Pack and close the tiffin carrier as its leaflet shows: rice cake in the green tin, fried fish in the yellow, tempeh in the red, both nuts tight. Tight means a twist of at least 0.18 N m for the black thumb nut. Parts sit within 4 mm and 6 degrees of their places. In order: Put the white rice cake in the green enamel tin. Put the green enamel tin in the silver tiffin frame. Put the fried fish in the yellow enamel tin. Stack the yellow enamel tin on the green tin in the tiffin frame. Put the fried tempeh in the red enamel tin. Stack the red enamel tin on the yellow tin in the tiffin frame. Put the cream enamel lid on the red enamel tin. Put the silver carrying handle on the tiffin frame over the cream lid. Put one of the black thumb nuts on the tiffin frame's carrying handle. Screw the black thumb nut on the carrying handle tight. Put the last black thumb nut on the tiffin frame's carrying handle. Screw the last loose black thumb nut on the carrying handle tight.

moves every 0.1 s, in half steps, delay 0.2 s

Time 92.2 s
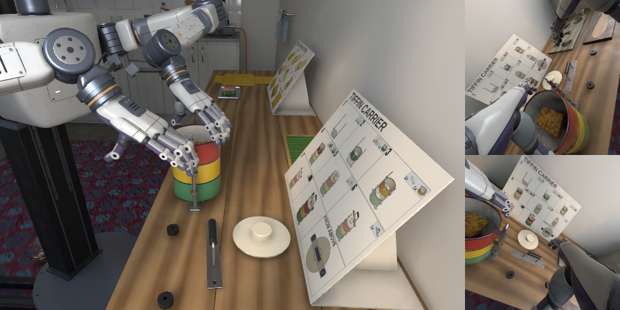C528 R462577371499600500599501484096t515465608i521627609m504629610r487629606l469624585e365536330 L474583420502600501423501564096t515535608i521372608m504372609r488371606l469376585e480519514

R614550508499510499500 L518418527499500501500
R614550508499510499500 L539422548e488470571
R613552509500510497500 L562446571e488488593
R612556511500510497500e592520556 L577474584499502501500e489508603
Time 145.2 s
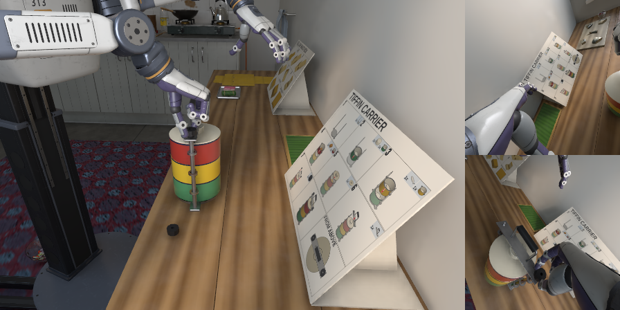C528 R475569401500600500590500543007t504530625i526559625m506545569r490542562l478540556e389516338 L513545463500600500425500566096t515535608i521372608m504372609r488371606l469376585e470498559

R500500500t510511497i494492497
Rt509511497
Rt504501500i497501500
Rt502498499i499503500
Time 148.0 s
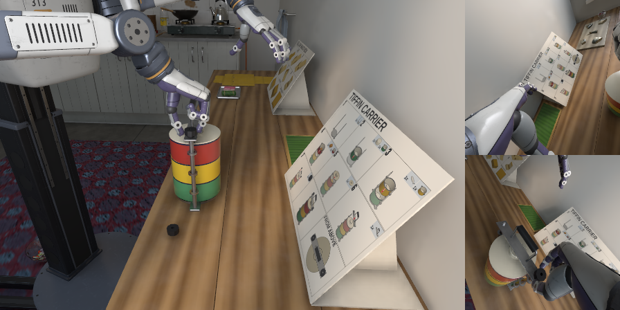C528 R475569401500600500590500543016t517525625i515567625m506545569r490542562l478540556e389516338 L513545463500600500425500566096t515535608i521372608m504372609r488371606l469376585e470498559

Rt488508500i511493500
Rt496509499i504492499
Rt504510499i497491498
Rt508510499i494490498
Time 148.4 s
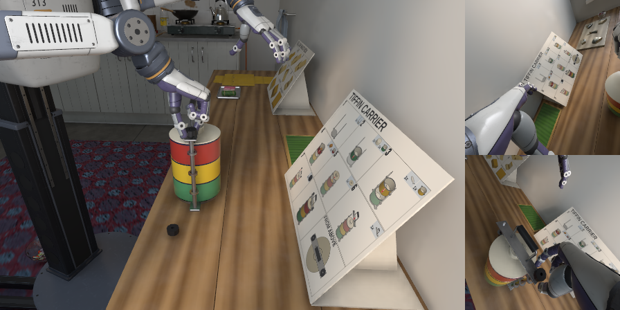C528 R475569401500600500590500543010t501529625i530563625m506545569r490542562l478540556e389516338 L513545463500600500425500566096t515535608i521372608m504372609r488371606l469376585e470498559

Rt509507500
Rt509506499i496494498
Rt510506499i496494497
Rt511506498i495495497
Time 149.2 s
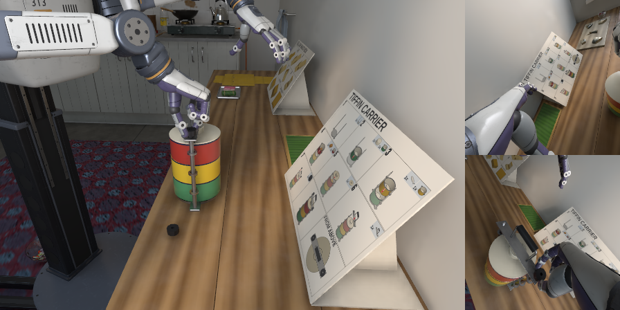C528 R475569401500600500590500543008t505530624i525561625m506545569r490542562l478540556e389516338 L513545463500600500425500566096t515535608i521372608m504372609r488371606l469376585e470498559

Rt510511497i497490497
Rt505501500i498500500
Rt503498500i500503500
Rt501496500i499504500
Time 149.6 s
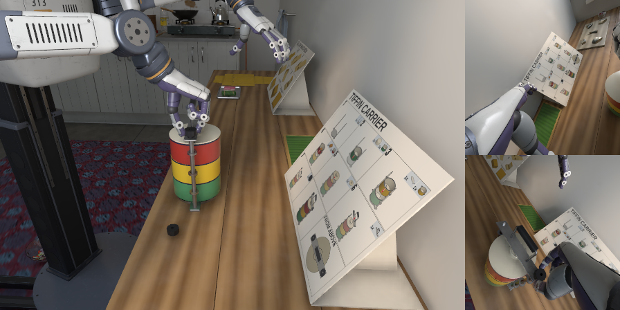C528 R475569401500600500590500543012t515528625i515564625m506545569r490542562l478540556e389516338 L513545463500600500425500566096t515535608i521372608m504372609r488371606l469376585e470498559

Rt497497500i502503500
R500502500t490500500i509500500
Rt485504500i514496500
Rt486507500i514493500
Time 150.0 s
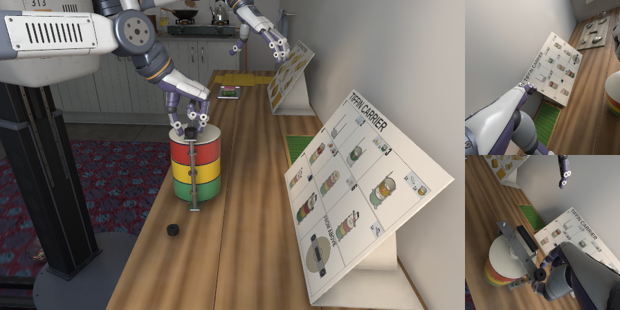C528 R475569401500600500590500543017t517524625i515568626m506545569r490542562l478540556e389516338 L513545463500600500425500566096t515535608i521372608m504372609r488371606l469376585e470498559

Rt493508499i507492499
Rt501509499i499491498
Rt507510499i494490498
Rt508511499i494491498
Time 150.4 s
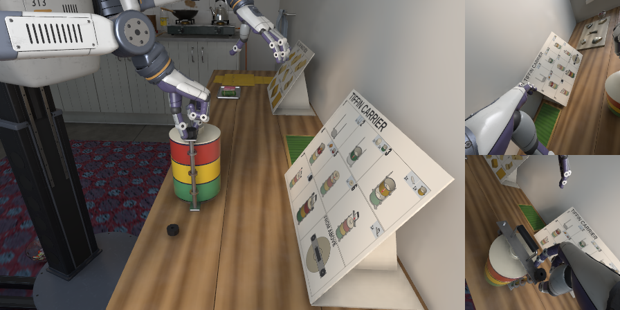C528 R475569401500600500590500543010t501529625i531563626m506545569r490542562l478540556e389516338 L513545463500600500425500566096t515535608i521372608m504372609r488371606l469376585e470498559

Rt509507499i496494498
Ri496495498
Rt510507499i495495498
Rt511507498i494495497
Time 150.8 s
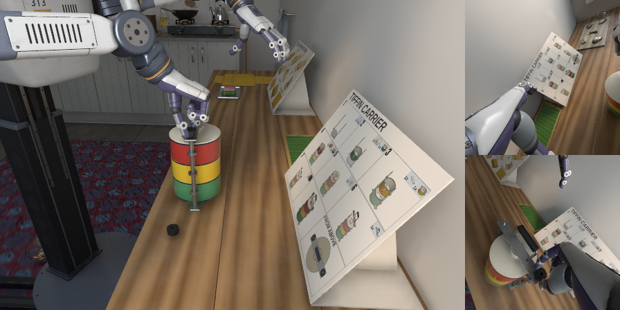C528 R475569401500600500590500543004t502533625i528557625m506545569r490542562l478540556e389516338 L513545463500600500425500566096t515535608i521372608m504372609r488371606l469376585e470498559

Rt511508498i493495497
Rt511509497i493494497
Rt510510497i494492497
Rt509511497
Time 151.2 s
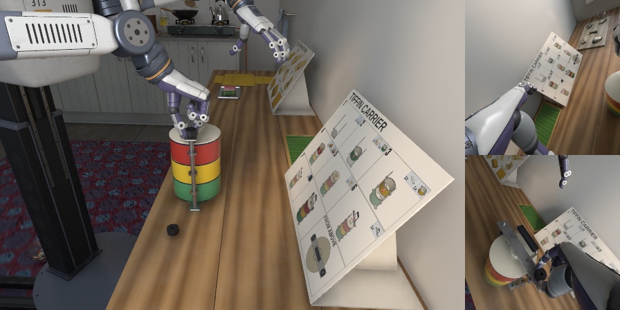C528 R475569401500600500590500543010t508529625i523561625m506545569r490542562l478540556e389516338 L513545463500600500425500566096t515535608i521372608m504372609r488371606l469376585e470498559

hold
Rt502499499i499502500
Rt501496499i499505500
Rt499497500i500504500
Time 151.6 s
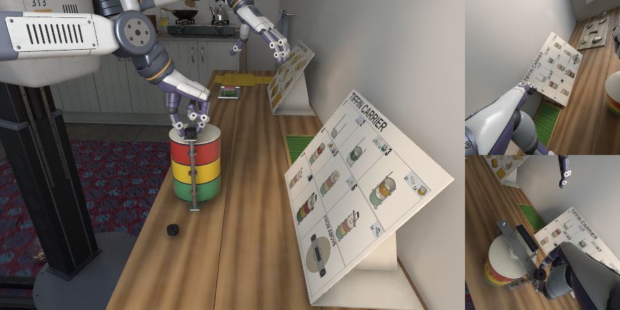C528 R475569401500600500590500543012t517527625i515563625m506545569r490542562l478540556e389516338 L513545463500600500425500566096t515535608i521372608m504372609r488371606l469376585e470498559

Rt493498500i506502500
Rt487502500i513498500
Rt485507500i515494500
Rt490508500i510493500
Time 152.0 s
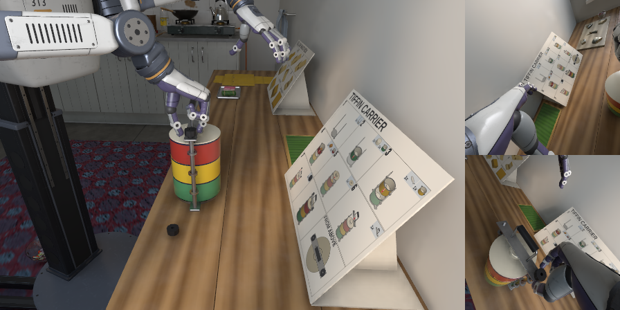C528 R475569401500600500590500543017t515524624i517567625m506545569r490542562l478540556e389516338 L513545463500600500425500566096t515535608i521372608m504372609r488371606l469376585e470498559

Rt498509500i502492499
Rt505510499i496490498
Rt508511499i494490497
Rt509507500i495494499
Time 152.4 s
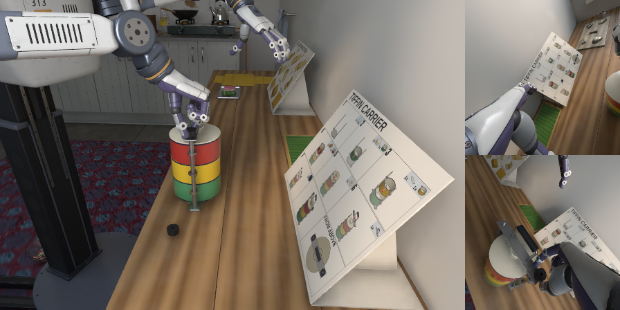C528 R475569401500600500590500543006t500531624i531560625m506545569r490542562l478540556e389516338 L513545463500600500425500566096t515535608i521372608m504372609r488371606l469376585e470498559

hold
Rt509506499i495495498
Rt510507498i494495497
Rt511507498i494495497
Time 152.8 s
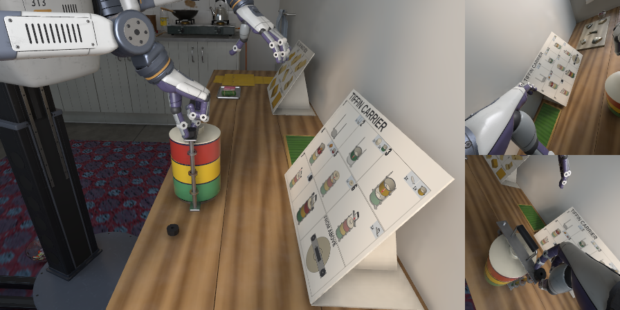C528 R475569401500600500590500543004t503532625i527557626m506545569r490542562l478540556e389516338 L513545463500600500425500566096t515535608i521372608m504372609r488371606l469376585e470498559

Rt512508497i494494497
Rt511509497i494493497
Rt510510497
Rt508511497
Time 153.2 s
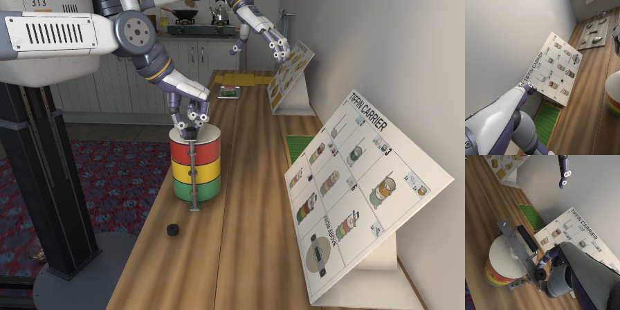C528 R475569401500600500590500543009t508529625i522561625m506545569r490542562l478540556e389516338 L513545463500600500425500566096t515535608i521372608m504372609r488371606l469376585e470498559

Rt503500500i498501500
Rt503497500i499504500
Rt502496500i499504500
Rt496497500i503503500
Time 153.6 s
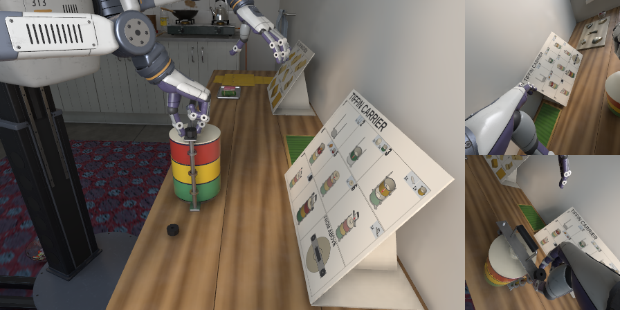C528 R475569401500600500590500543011t516528625i516563625m506545569r490542562l478540556e389516338 L513545463500600500425500566096t515535608i521372608m504372609r488371606l469376585e470498559

Rt489500500i510500500
Rt484505500i514495500
Rt486507500i512493500
Rt494508499i505492499
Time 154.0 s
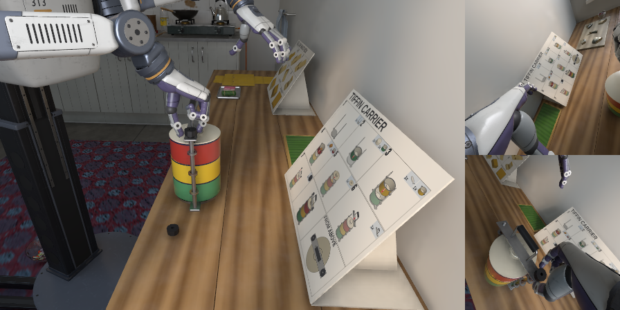C528 R475569401500600500590500543017t512524625i520568625m506545569r490542562l478540556e389516338 L513545463500600500425500566096t515535608i521372608m504372609r488371606l469376585e470498559

Rt503510499i498491498
Rt508511499i494490498
Rt509507500
Rt509507499
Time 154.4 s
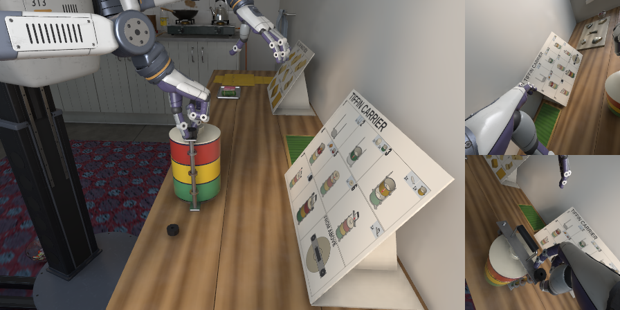C528 R475569401500600500590500543004t500533624i530558624m506545569r490542562l478540556e389516338 L513545463500600500425500566096t515535608i521372608m504372609r488371606l469376585e470498559

Rt510506499i496494498
Ri495495497
Rt511507498i494495497
Rt512507498i493494497
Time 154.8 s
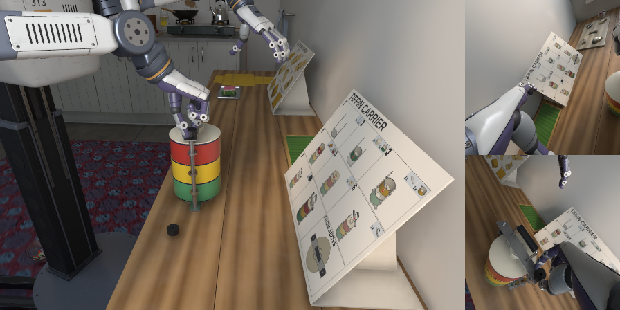C528 R475569401500600500590500543004t503532624i527558625m506545569r490542562l478540556e389516338 L513545463500600500425500566096t515535608i521372608m504372609r488371606l469376585e470498559

Rt512508497i493493497
Rt511510497i494492497
Rt510511497
Rt505501500i498500500
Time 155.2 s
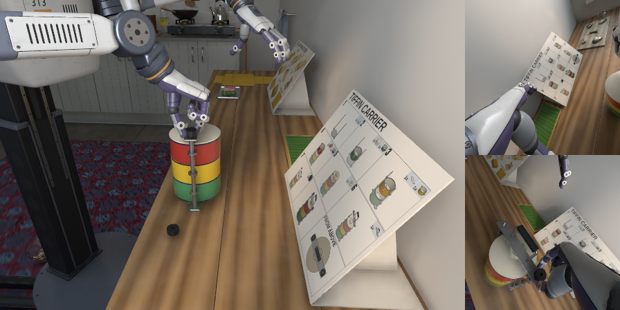C528 R475569401500600500590500543011t509528625i520563625m506545569r490542562l478540556e389516338 L513545463500600500425500566096t515535608i521372608m504372609r488371606l469376585e470498559

Rt504498500i500502500
Rt502496500i499504500
Rt498497500i501503500
Rt491499500i507501500
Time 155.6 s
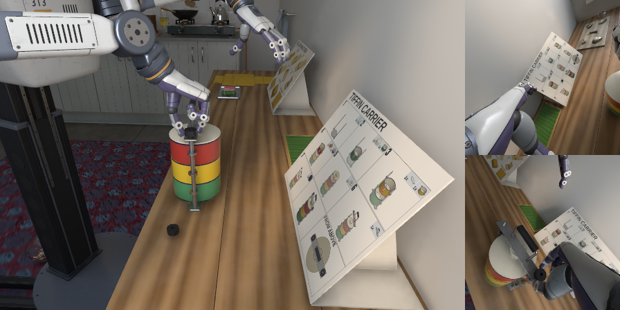C528 R475569401500600500590500543014t516527625i515565626m506545569r490542562l478540556e389516338 L513545463500600500425500566096t515535608i521372608m504372609r488371606l469376585e470498559

Rt485503500i513497500
Rt485507500i514493500
Rt492508499i509492499
Rt500509499i501491499
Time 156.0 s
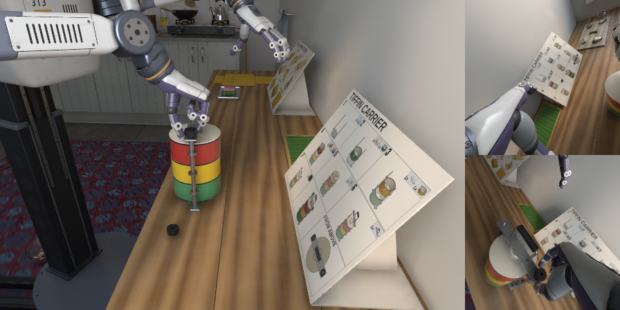C528 R475569401500600500590500543017t508525625i523567626m506545569r490542562l478540556e389516338 L513545463500600500425500566096t515535608i521372608m504372609r488371606l469376585e470498559

Rt506510499i495490498
Rt508511499i494490498
Rt509507500i495494498
hold
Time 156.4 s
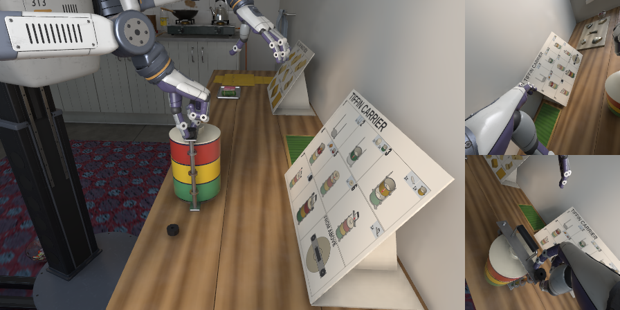C528 R475569401500600500590500543003t501533624i529557625m506545569r490542562l478540556e389516338 L513545463500600500425500566096t515535608i521372608m504372609r488371606l469376585e470498559

Rt510507499i495495497
Rt511507498i494495497
Rt511507497i493495497
Rt511508497i493493497
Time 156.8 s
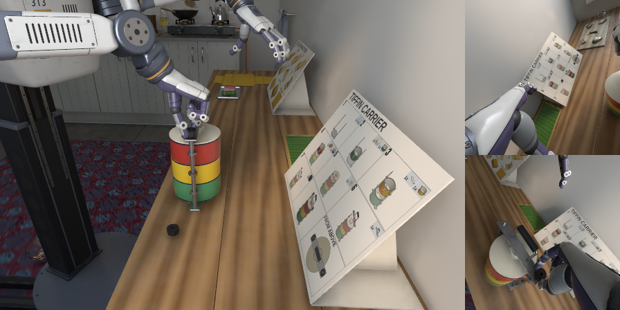C528 R475569401500600500590500543005t503531625i527558625m506545569r490542562l478540556e389516338 L513545463500600500425500566096t515535608i521372608m504372609r488371606l469376585e470498559

Rt510510497i494492497
Rt509511497
hold
Rt503500500i499502500
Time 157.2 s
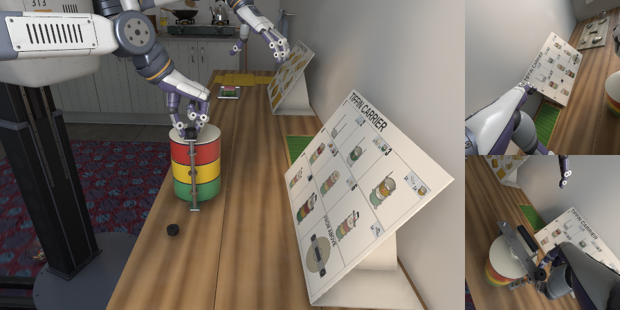C528 R475569401500600500590500543011t511528625i519563625m506545569r490542562l478540556e389516338 L513545463500600500425500566096t515535608i521372608m504372609r488371606l469376585e470498559

Rt502497500i499504500
Rt500497500i499504500
Rt495498500i505502500
Rt488501500i511499500
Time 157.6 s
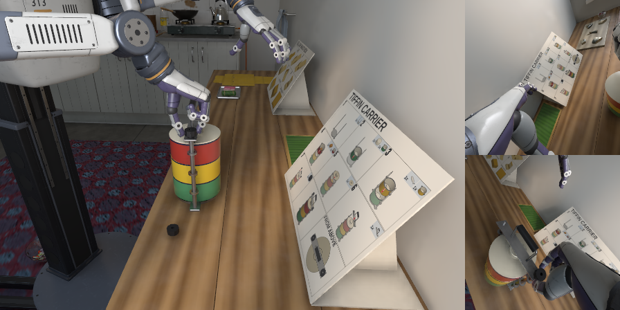C528 R475569401500600500590500543015t517526625i515566625m506545569r490542562l478540556e389516338 L513545463500600500425500566096t515535608i521372608m504372609r488371606l469376585e470498559

Rt484506500i514495500
Rt488508500i511493500
Rt496509499i504492499
Rt504510499i497491498
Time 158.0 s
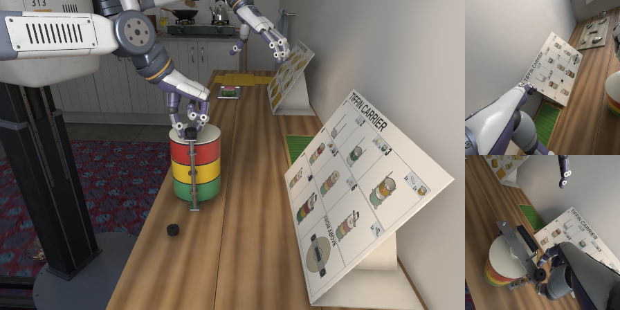C528 R475569401500600500590500543014t505526625i526566625m506545569r490542562l478540556e389516338 L513545463500600500425500566096t515535608i521372608m504372609r488371606l469376585e470498559

Rt508510499i494490498
Rt509507500
Rt509506499i496494498
Rt510506499i495495498
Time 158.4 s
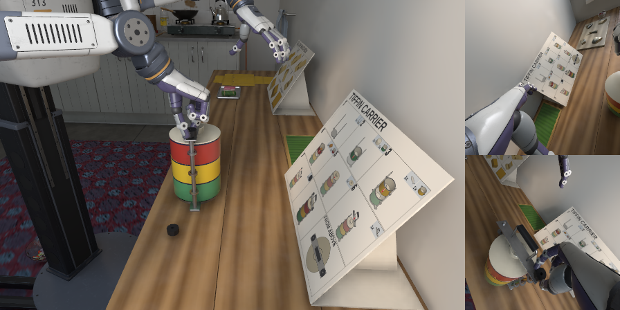C528 R475569401500600500590500543003t501533625i529557624m506545569r490542562l478540556e389516338 L513545463500600500425500566096t515535608i521372608m504372609r488371606l469376585e470498559

Rt511507498i495495497
Rt511507498i494495497
Rt512508497i494494497
Rt511509497i494493497
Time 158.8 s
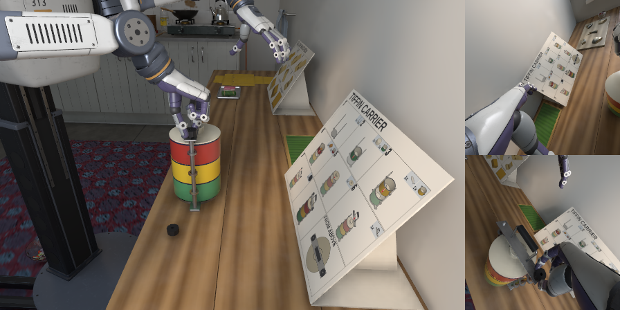C528 R475569401500600500590500543007t505530625i525559625m506545569r490542562l478540556e389516338 L513545463500600500425500566096t515535608i521372608m504372609r488371606l469376585e470498559

Rt510510497i495492497
Rt508511498
Rt504500500i497501500
Rt503497500i499504500
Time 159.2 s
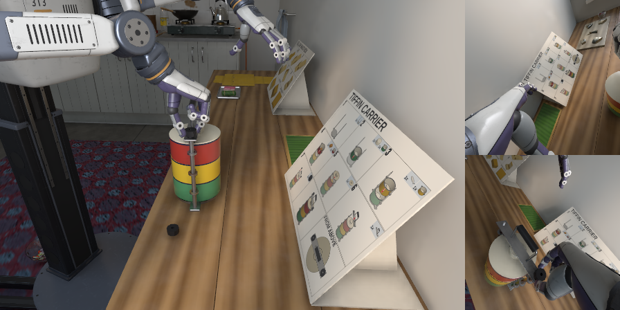C528 R475569401500600500590500543011t512528624i519562625m506545569r490542562l478540556e389516338 L513545463500600500425500566096t515535608i521372608m504372609r488371606l469376585e470498559

Rt502496499i499505500
Rt498497500i503503500
Rt490500500i508500500
Rt485504500i514496500
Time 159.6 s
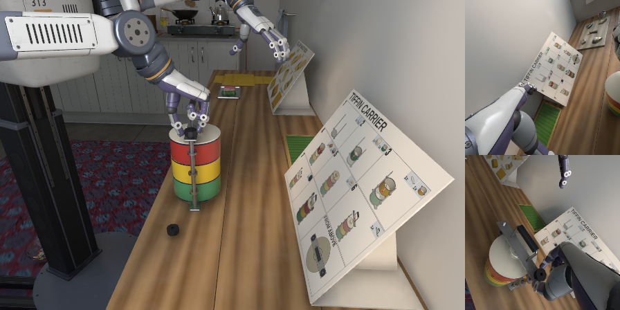C528 R475569401500600500590500543015t517526625i515566625m506545569r490542562l478540556e389516338 L513545463500600500425500566096t515535608i521372608m504372609r488371606l469376585e470498559

Rt485507500i513493500
Rt493508500i507493500
Rt501509500i499491499
Rt507511499i494490498
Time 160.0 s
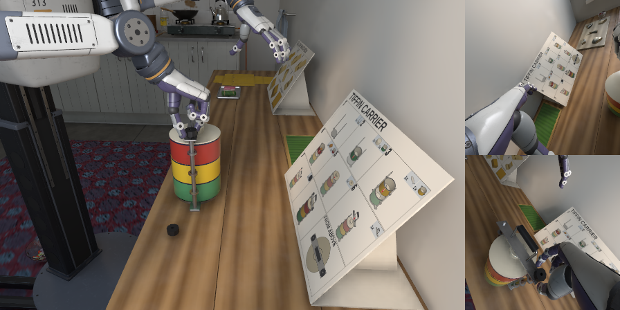C528 R475569401500600500590500543014t504526624i527565625m506545569r490542562l478540556e389516338 L513545463500600500425500566096t515535608i521372608m504372609r488371606l469376585e470498559

Rt508510499i494490498
Rt509507499i496494498
Rt509506499i496494497
Rt510506499i495495497
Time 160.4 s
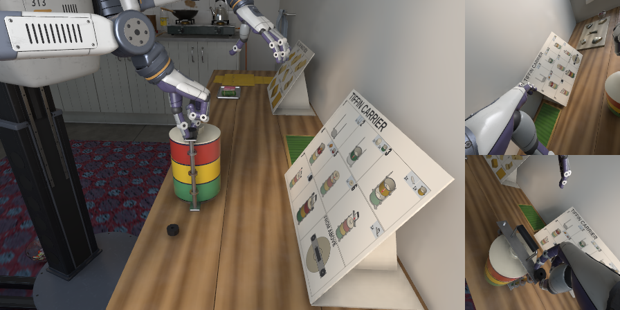C528 R475569401500600500590500543003t502534625i528557625m506545569r490542562l478540556e389516338 L513545463500600500425500566096t515535608i521372608m504372609r488371606l469376585e470498559

Rt511506498i494495497
Rt512507498i494494497
Rt512508497i494493497
R500500500t511509497i494492497
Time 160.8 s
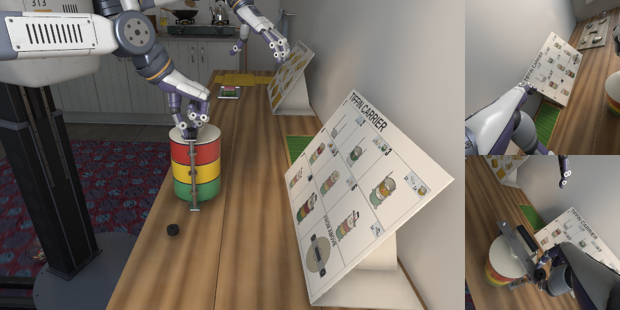C528 R475569401500600500590500543007t505531625i525560625m506545569r490542562l478540556e389516338 L513545463500600500425500566096t515535608i521372608m504372609r488371606l469376585e470498559

Rt510511497
hold
Rt504499500i499502500
Rt503496500i499505500
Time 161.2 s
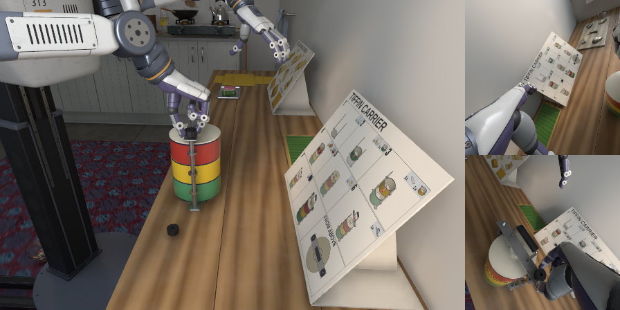C528 R475569401500600500590500543012t514528624i516563625m506545569r490542562l478540556e389516338 L513545463500600500425500566096t515535608i521372608m504372609r488371606l469376585e470498559

Rt500496500i500504500
Rt493498500i506502500
Rt486502500i512497500
Rt484507500i514494500
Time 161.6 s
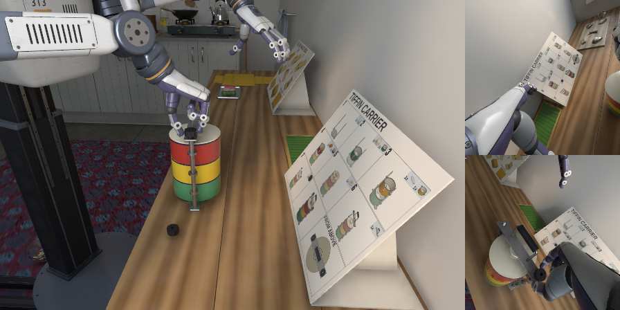C528 R475569401500600500590500543017t517525625i515567625m506545569r490542562l478540556e389516338 L513545463500600500425500566096t515535608i521372608m504372609r488371606l469376585e470498559

Rt490508500i510492500
Rt498509499i502492499
Rt505510499i496490498
Rt508510499i494490497
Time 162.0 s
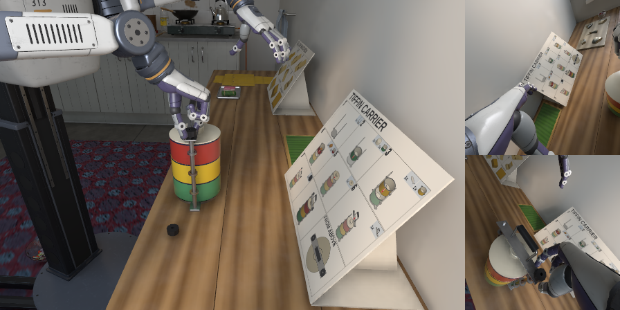C528 R475569401500600500590500543012t502528625i529564625m506545569r490542562l478540556e389516338 L513545463500600500425500566096t515535608i521372608m504372609r488371606l469376585e470498559

Rt509507500i496493498
Ri496494498
Rt510507499i495494498
Rt511507498i494495497
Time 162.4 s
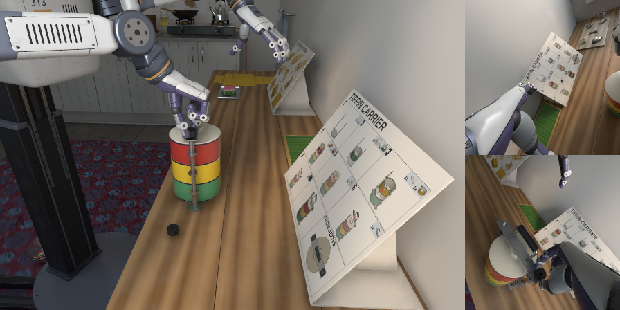C528 R475569401500600500590500543004t502533625i528557625m506545569r490542562l478540556e389516338 L513545463500600500425500566096t515535608i521372608m504372609r488371606l469376585e470498559

Rt512507498i493494497
Rt512508498i493493497
Rt512509497i494492497
Rt510511497i495491497
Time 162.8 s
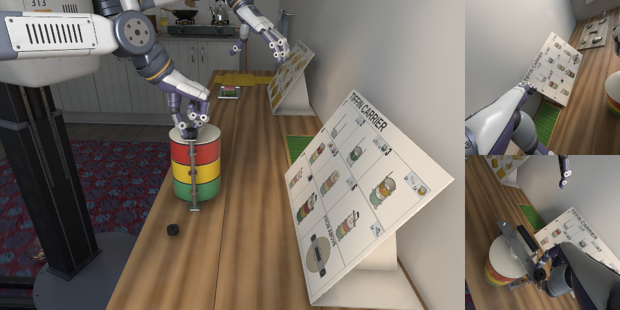C528 R475569401500600500590500543009t506530625i524561625m506545569r490542562l478540556e389516338 L513545463500600500425500566096t515535608i521372608m504372609r488371606l469376585e470498559

Rt508512497
Rt503500499i498501500
Rt501497499i499504500
Rt500496500i500504500
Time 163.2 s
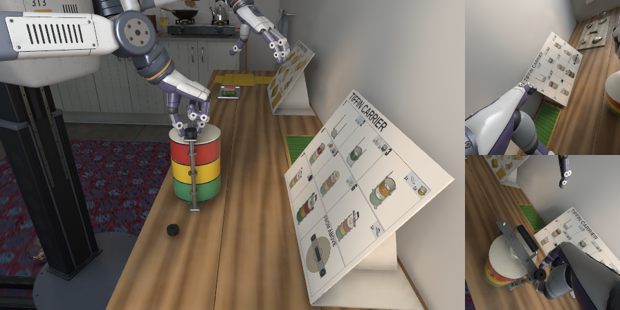C528 R475569401500600500590500543012t517528625i515563625m506545569r490542562l478540556e389516338 L513545463500600500425500566096t515535608i521372608m504372609r488371606l469376585e470498559

Rt495497500i503503500
Rt489501500i510499500
Rt484505500i514495500
Rt486507500i513493500
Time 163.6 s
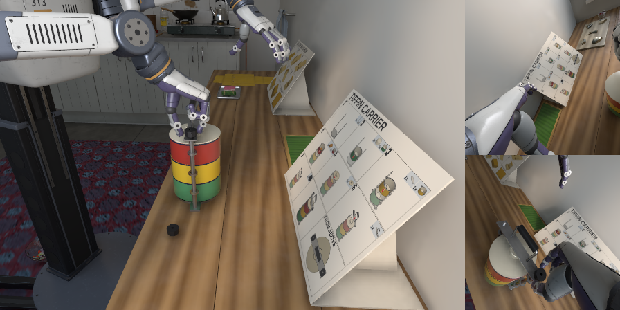C528 R475569401500600500590500543017t516524625i516568625m506545569r490542562l478540556e389516338 L513545463500600500425500566096t515535608i521372608m504372609r488371606l469376585e470498559

Rt494508500i505493499
Rt503510499i498491498
R500502500t508511499i494490498
Rt510508499
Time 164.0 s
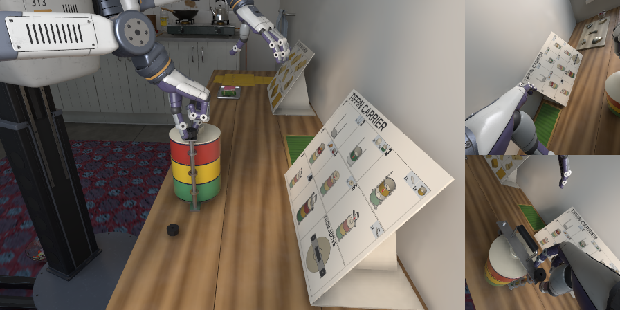C528 R475569401500600500590500543008t499530625i531561625m506545569r490542562l478540556e389516338 L513545463500600500425500566096t515535608i521372608m504372609r488371606l469376585e470498559

Ri496494498
Rt510507499i496494497
Rt510507499i494495498
Rt512507498i494495497
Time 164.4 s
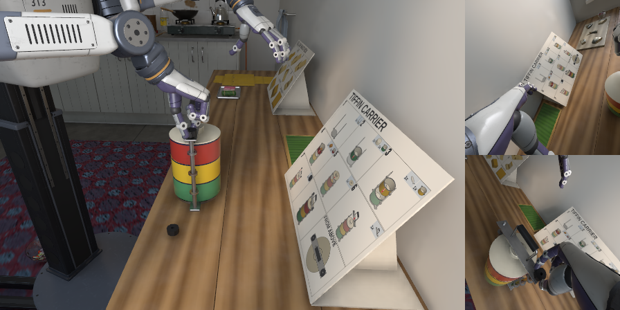C528 R475569401500600500590500543004t502532625i528557625m506545569r490542562l478540556e389516338 L513545463500600500425500566096t515535608i521372608m504372609r488371606l469376585e470498559

Rt512508498i493494498
Rt511509497i494493497
Rt510510497i495492497
Rt509511497
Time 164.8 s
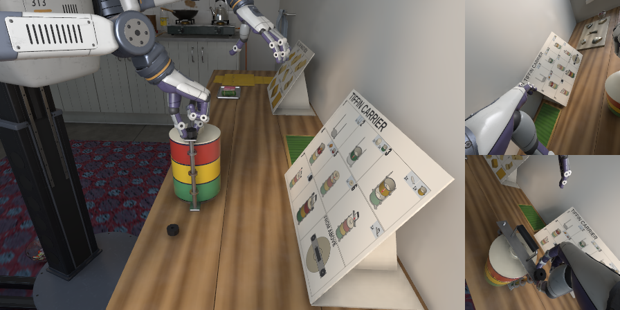C528 R475569401500600500590500543009t508529625i522561625m506545569r490542562l478540556e389516338 L513545463500600500425500566096t515535608i521372608m504372609r488371606l469376585e470498559

Rt505501500i498501500
Rt503498500i499503500
Rt502496500i499505500
Rt499497500i501503500
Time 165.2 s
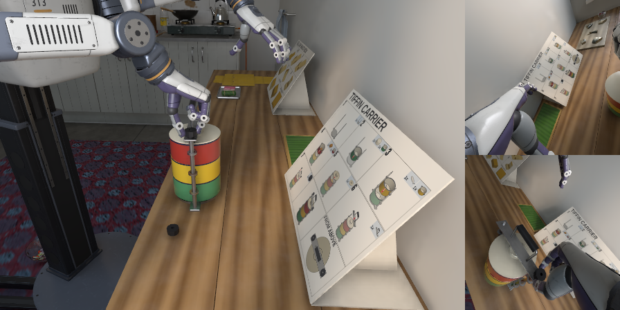C528 R475570401500600500590500543012t516527625i516563625m506545569r490542562l478540556e389516338 L513545463500600500425500566096t515535608i521372608m504372609r488371606l469376585e470498559

Rt492499500i507501500
Rt486503500i513497500
Rt485507500i514493500
Rt491508499i509493499
